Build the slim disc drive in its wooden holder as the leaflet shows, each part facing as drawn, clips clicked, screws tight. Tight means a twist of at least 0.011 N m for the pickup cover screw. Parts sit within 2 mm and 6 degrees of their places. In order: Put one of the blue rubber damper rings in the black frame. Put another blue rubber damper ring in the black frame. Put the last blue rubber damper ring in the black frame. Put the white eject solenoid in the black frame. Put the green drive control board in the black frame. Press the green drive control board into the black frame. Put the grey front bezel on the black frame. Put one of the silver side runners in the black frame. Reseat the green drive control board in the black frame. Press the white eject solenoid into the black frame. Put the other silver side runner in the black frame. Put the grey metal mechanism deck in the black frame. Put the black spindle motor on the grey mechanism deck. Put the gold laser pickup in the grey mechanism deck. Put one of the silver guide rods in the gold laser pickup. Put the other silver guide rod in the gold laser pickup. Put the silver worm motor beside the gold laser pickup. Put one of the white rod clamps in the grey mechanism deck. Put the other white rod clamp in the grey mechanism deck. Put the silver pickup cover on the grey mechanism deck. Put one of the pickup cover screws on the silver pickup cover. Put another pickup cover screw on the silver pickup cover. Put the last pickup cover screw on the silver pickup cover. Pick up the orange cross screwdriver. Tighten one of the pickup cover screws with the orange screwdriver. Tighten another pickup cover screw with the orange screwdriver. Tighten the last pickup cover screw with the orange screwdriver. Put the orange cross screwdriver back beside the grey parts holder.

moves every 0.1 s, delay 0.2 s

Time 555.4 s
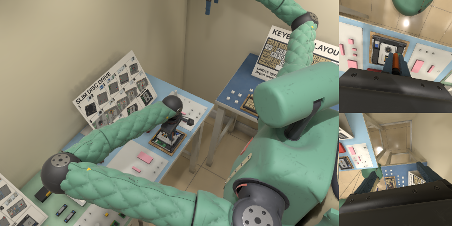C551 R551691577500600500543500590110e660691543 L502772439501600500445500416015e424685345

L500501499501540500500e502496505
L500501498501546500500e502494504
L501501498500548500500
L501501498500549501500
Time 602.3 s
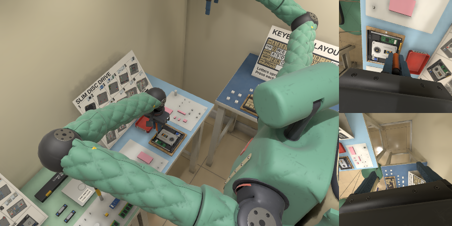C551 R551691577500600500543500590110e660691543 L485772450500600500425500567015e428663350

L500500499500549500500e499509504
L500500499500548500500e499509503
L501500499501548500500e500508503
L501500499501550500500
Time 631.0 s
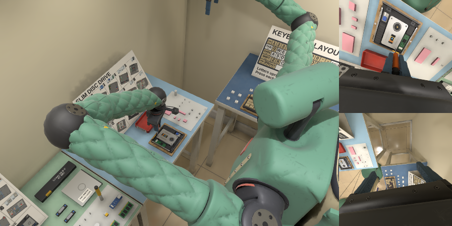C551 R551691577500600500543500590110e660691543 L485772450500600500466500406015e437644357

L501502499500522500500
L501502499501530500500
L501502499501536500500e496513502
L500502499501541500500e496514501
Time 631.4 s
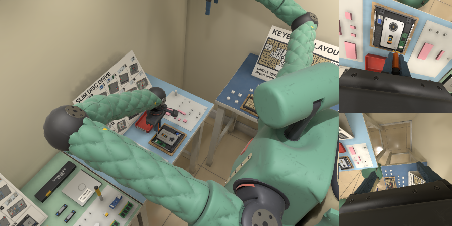C551 R551691577500600500543500590110e660691543 L485772450500600499441499419015e435646357

L501502499500542500500e496515502
L501502499500542500500e495516501
L501502499500543500500e495515501
L501502499501543499500e495515500
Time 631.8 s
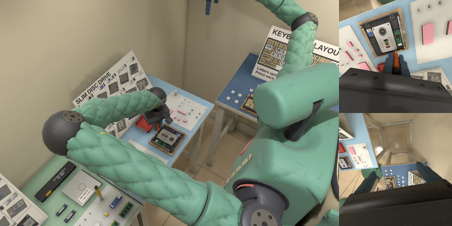C551 R551691577500600500543500590110e659691543 L485772450499600499406499466015e434650355

L501502499501543499500e495514501
L501501499500542499500
L501501499500542500500
L501501499500543500500
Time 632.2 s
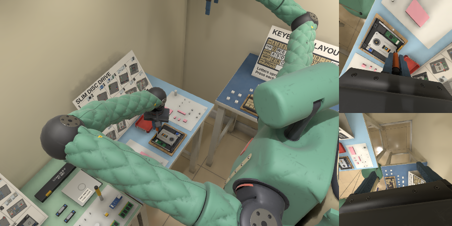C551 R551691577500600500543500590110e660691543 L485772450500600500403500525015e432653354

L501501499500542499500e497513501
L501501499500543499500e498512502
L501502499500544500500e498512502
L501502499501542500500e497512502
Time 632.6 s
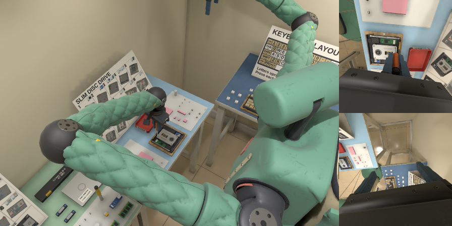C551 R551691577500600500543500590110e660691543 L485772450500600499435500576015e431656353

L501502498500533500500
L501502498500524499500
L501502498500513500500
hold
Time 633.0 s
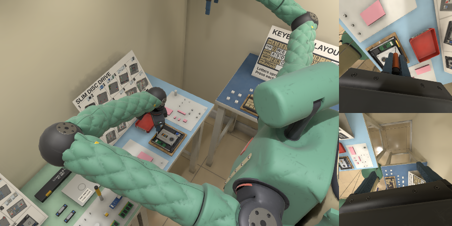C551 R551691577500600500543500590110e660691543 L485772450500600500478500598015e430658352

hold
hold
L500499498
L500497498500499499500
L501497498500492499500
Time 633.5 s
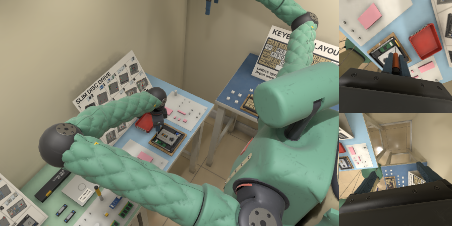C551 R551691577500600500543500590110e660691543 L485772450499600500482500598015e430658352

L501496499500484500500
L501497499500472501500e504497507
L501497499500463500500e504496508
L501498498500459500500e503497507
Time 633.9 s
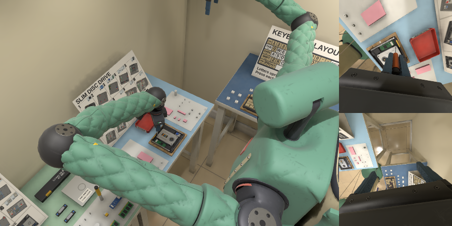C551 R551691577500600500543500590110e660691543 L485771450500600500460500592015e430657352

L500499498500462500500e503498506
L501501498500470500500
L501500499500481500500
L500500499500491500500
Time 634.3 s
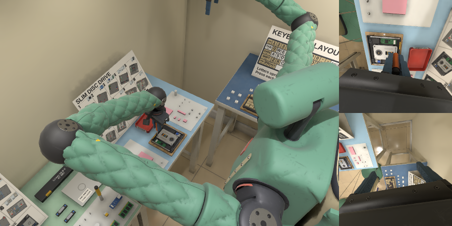C551 R551691577500600500543500590110e659691543 L485771449500600500419500559015e432654353

L500502499
L501501499501499500500
hold
hold
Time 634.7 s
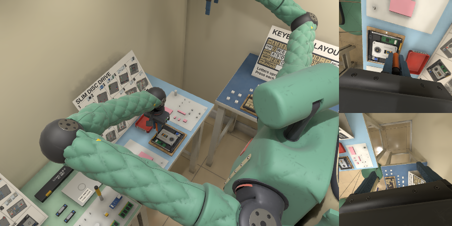C551 R551691577500600500543500590110e659691543 L485772450500600500414500552015e432654353

hold
L501498499
L501497499
hold
L500498499
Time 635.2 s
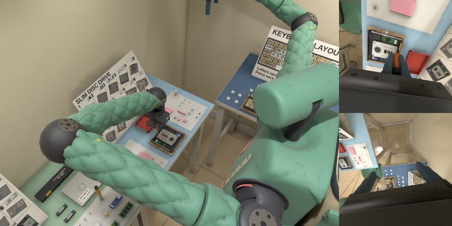C551 R551691577500600500543500590110e659691543 L485771450500600500414500552015e432654353

L500499499
L500500499
L501501499
hold
L501500499
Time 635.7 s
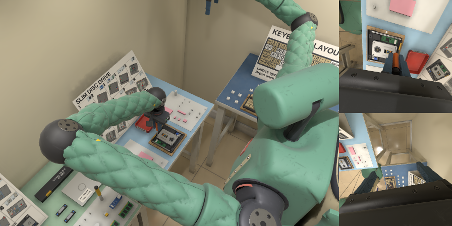C551 R551691577500600500543500590110e659691543 L485772450500600500414500552015e431655353

hold
hold
L500500499500506500500
L500501499500513500500
L500501499500520500500
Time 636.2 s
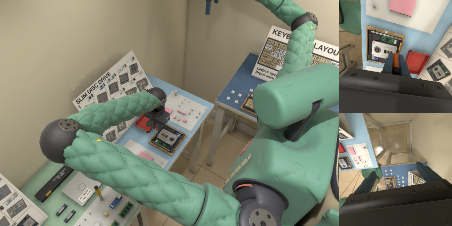C551 R551691577500600500543500590110e659691543 L485772450500600500415500552015e431655353

L500501499500525500500e499507505
L500501499500527500500
L500501498501528500500
L501501498501528500500
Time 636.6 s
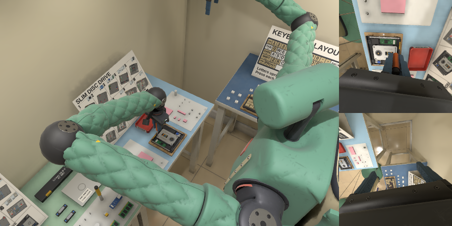C551 R551691577500600500543500590110e660691543 L485772450500600500434501575015e431656353

L501501498500528500500
L501501498500529500500
L501501498500529500500e499508504
L501501498500528500500e500507504
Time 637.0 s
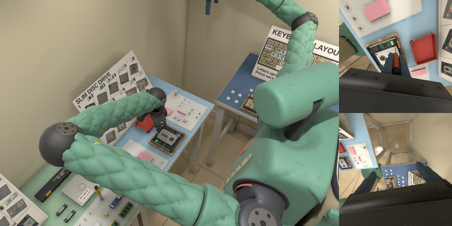C551 R551691577500600500543500590110e660691543 L485772450500600500469500595015e430658352

L501501498500528500500e500508504
L500501498500529499500e499510503
L500501498500529499500
L500501498500528500500
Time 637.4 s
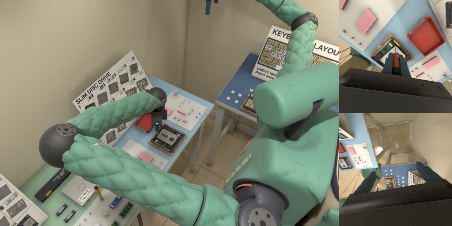C551 R551691577500600500543500590110e660691543 L485772450499600500509500600015e430659352

L501501498500528500500
L500501499499528500500
L501501499500529500500
L501501498500529500500e500507504
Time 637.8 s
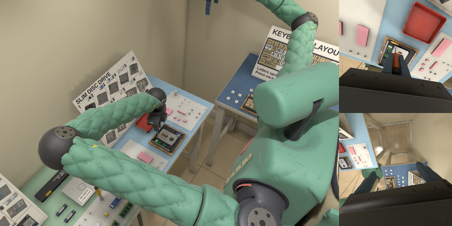C551 R551691577500600500543500590110e660691543 L485772450500600500547500589015e429661351

L501501498500527500500e500505505
L501501499500518500500
hold
hold
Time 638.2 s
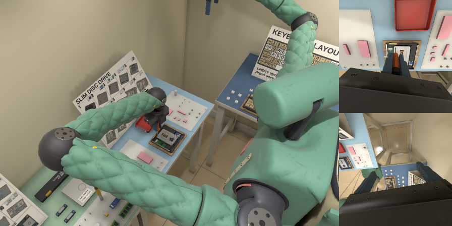C551 R551691577500600500543500590110e660691543 L485772450500600500576500565015e429661351

hold
L500501498500506500500
L500501498500513500500
L500501498501519500500
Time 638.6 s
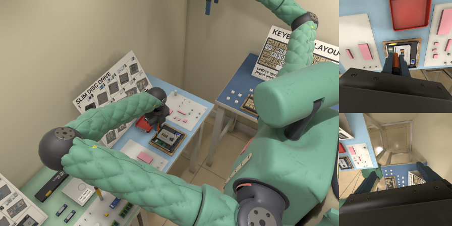C551 R551691577500600500543500590110e660691543 L485772450500600500578501563015e429661351

L501501498500522500500
L500501498500524500500
L500501498500525500500e501506504
L500501498500525500500e501506504
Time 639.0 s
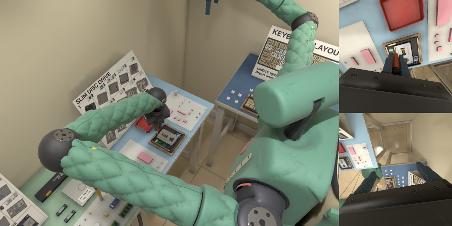C551 R551691577500600500543500590110e660691543 L485772450500600500592500540015e428663351

L501501498500524500500e501506505
L501501498500525500500
L500501498500523500500
L500501498500515500500
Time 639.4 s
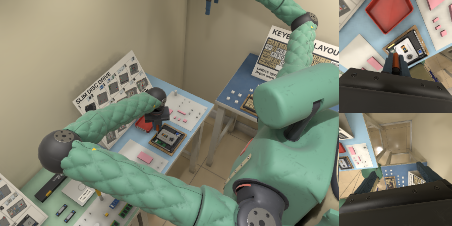C551 R551691577500600500543500590110e659691543 L485772450500600500600500507015e428663350

hold
hold
hold
hold
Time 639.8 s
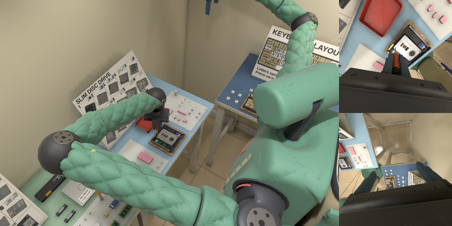C551 R551691577500600500543500590110e660691543 L485772450500600500600500490015e428664350

L500500498500499500500
L500499498500498500500
L501497498500498500500
L501495499500497501500
L501493500500497501500
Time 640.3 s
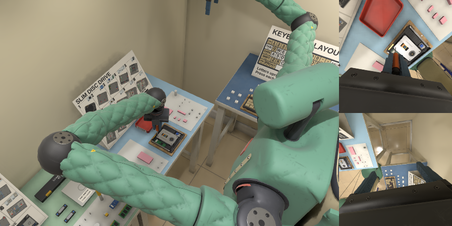C551 R551691577500600500543500590110e660691543 L485772450500600500600500492015e428664349

L501491501500497500500
L502489505500495500500
L504487510500493500500
L506486517500490500500
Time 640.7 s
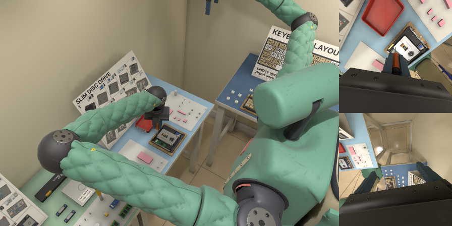C551 R551691577500600500543500590110e660691543 L485769451500600500600500498015e429662350

L508485522500488500500e509496524
L509486525500486500500e511496527
L510489527500484500500e512499529
L510493527500483500500e512504529
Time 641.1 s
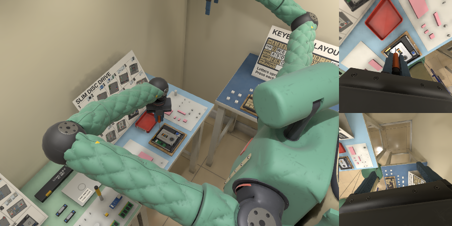C551 R551691577500600500543500590110e660691543 L488763460500600500599500515015e432659358

L509494528501483500500e513504530
L509496528501484500500e513505530
L509497528501483500500e515506531
L510498528501483500500
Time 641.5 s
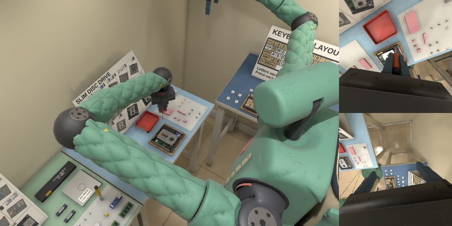C551 R551691577500600500543500590110e660691543 L491762471500600500593500536015e436658366

L512498529500483500500
L511497529500483500500
L510498529501483500500
L509498527501483500500
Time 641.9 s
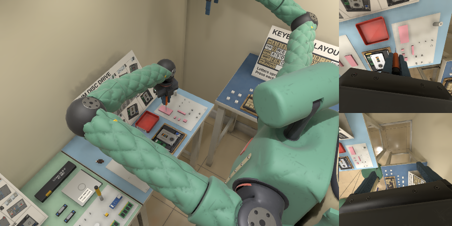C551 R551691577500600500543500590110e660691543 L496761485500600499580500560015e443659380

L510498528500483500500e520506530
L509497528500483500500
L510497528501483501500
L510498527501483501500
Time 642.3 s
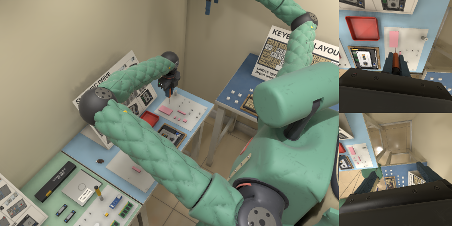C551 R551691577500600500543500590110e659691543 L500761498500600499562500578015e450660390

L510498528501483500500
L509498528500483500500
L508498527500484500500
L509499525501485500500
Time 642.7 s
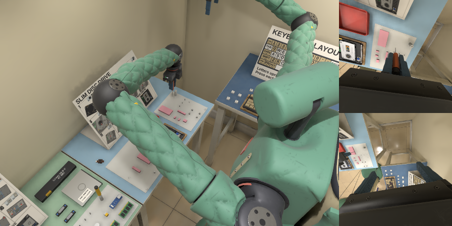C551 R551691577500600500543500590110e659691543 L503761510500600500541500591015e457662399

L508500522501487500500
L507502518501490500500e520511522
L506503514500493500500
L503504510501495501500
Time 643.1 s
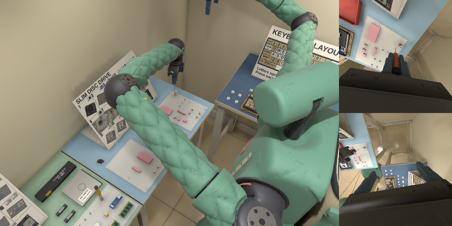C551 R551691577500600500543500590110e659691543 L507762520500600500523500597015e464664407

L502505506501497501500
L501504502
L502503499500499500500
L502502499
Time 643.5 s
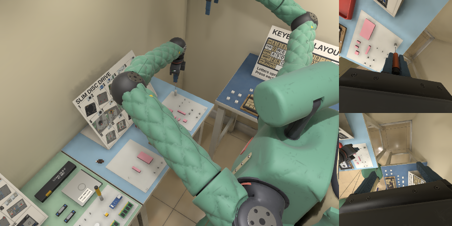C551 R551691577500600500543500590110e659691543 L507764524500600500518500598015e467665410

L501501499
hold
L500499498
hold
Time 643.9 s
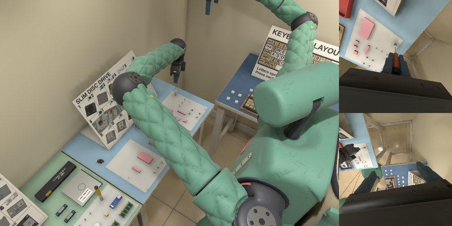C551 R551691577500600500543500590110e659691543 L508765524500600500518500598015e468666410

hold
L501499498
L501500497
L501501497
L500502498
L500502498
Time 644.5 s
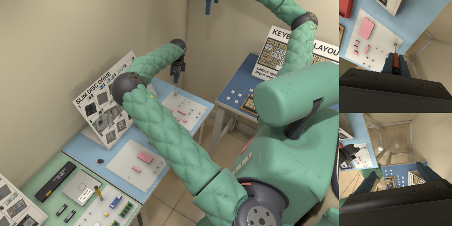C551 R551691577500600500543500590110e659691543 L508766523500600500518500598015e467666410

L501502498
L501501498
L501501499
hold
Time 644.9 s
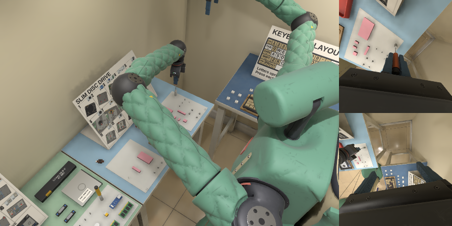C551 R551691577500600500543500590110e659691543 L508767523500600500518500598015e467667410

hold
L500499498
L500497499
L501496499
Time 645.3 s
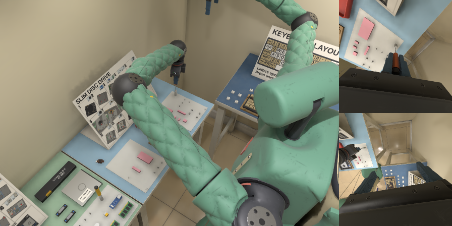C551 R551691577500600500543500590110e659691543 L508767523499600500518500598015e467667410

L501495499
L501496498
L501498498
hold
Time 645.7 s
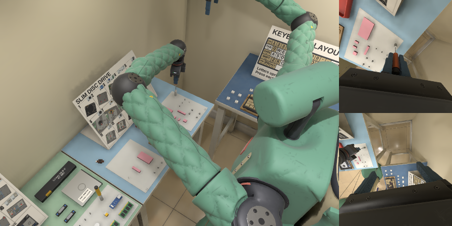C551 R551691577500600500543500590110e659691543 L508766523500600500518500598015e467667410

hold
L500499499
L500500499
L501500499
L501501499
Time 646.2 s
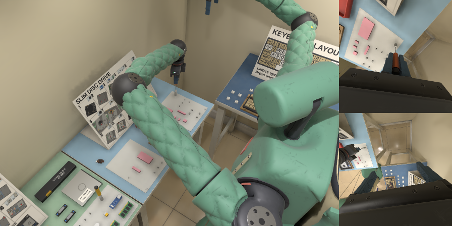C551 R551691577500600500543500590110e659691543 L508767523500600500518500598015e467667410

L501501498
L501501498
hold
hold
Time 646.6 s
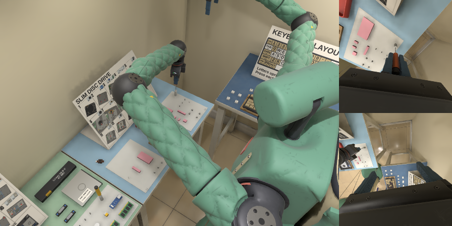C551 R551691577500600500543500590110e659691543 L508768523499600500518500598015e467668411

hold
L500499499
L500500499
L500502498
L500503498
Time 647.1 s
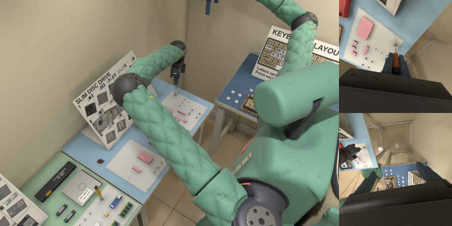C551 R551691577500600500543500590110e659691543 L508768524500600500518500598015e468668411

L501505499
L501506499
L501507498
L500507498
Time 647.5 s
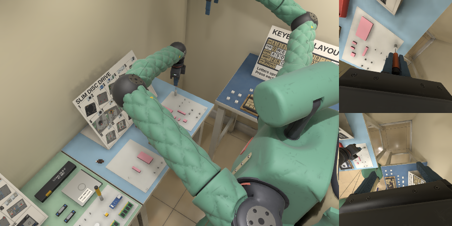C551 R551691577500600500543500590110e659691543 L508771523499600500518500598015e468670411

L500506498
L500505498e502521506
L500504499e500525504
L500504499e501524504
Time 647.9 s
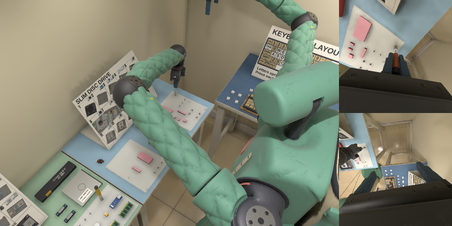C551 R551691577500600500543500590110e659691543 L508774523500600500518500598015e467673411

L500503498e503518505
L501501498
L501499499
L501500499
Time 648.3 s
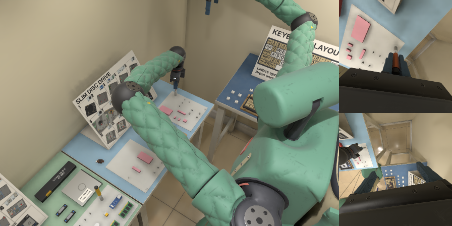C551 R551691577500600500543500590110e659691543 L508776523500600500518500598015e466677411

hold
hold
L500499499500500500535
hold
hold
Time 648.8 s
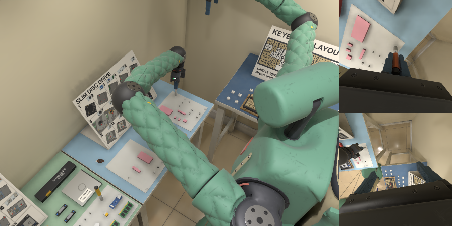C551 R551691577500600500543500590110e659691543 L508776523500600500518500598015e466677411

L501498498
hold
hold
hold
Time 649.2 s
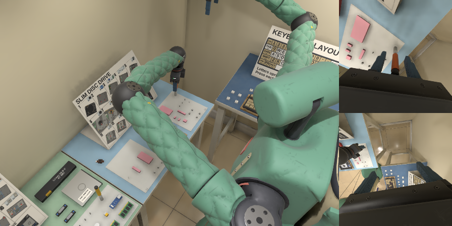C551 R551691577500600500543500590110e659691543 L508776523500600500518500598050e466677411

hold
L500496498500500500504
L500492498500500500515
L501486498
L501481498500500500516
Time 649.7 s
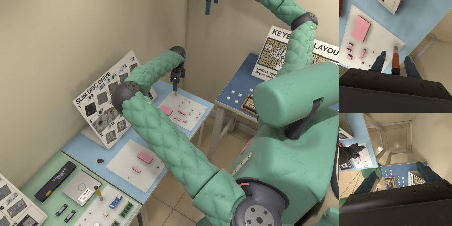C551 R551691577500600500543500590110e659691543 L508775523500600500518500598064e466677411

L500476498
L500474498500500500515
L501473499
L501472499500500500511
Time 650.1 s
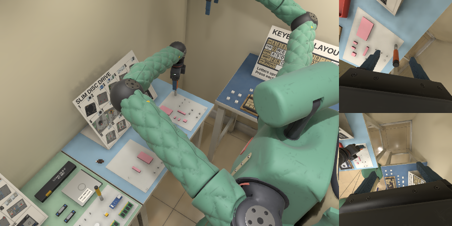C551 R551691577500600500543500590110e659691543 L508767523500600500518500598096e465672409

L503473496
L506474492500500500503
L510474487
L513475482
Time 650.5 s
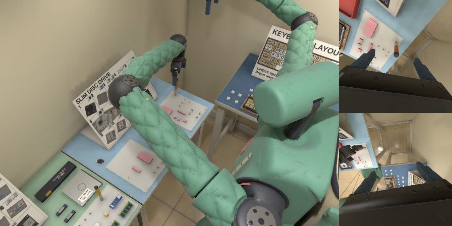C551 R551691577500600500543500590110e659691543 L509756522500600500518500598110e464666407

L517475477e499484495
L518474475e499483494
L520475473e499484493
L521477473
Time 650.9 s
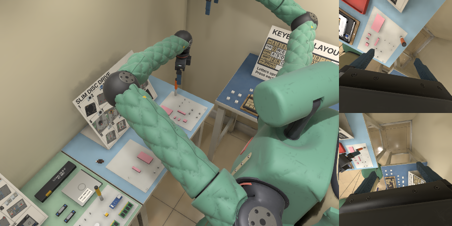C551 R551691577500600500543500590110e660690543 L515746514500600500518500598110e462657403

L520476474
L519476475
L517479477
L515481480
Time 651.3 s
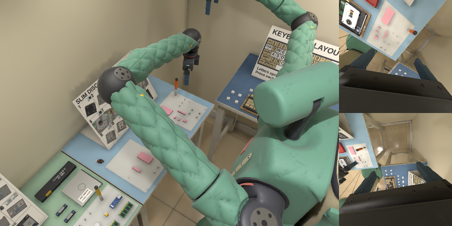C551 R551691577500600500543500590110e659691543 L524737503500600500518500598110e461649398

L511487485
L507491491
L504495495
hold
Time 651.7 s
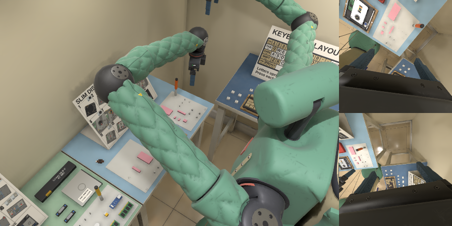C551 R551691577500600500543500590110e659691543 L528732498500600500518500598110e460644395

hold
hold
hold
hold
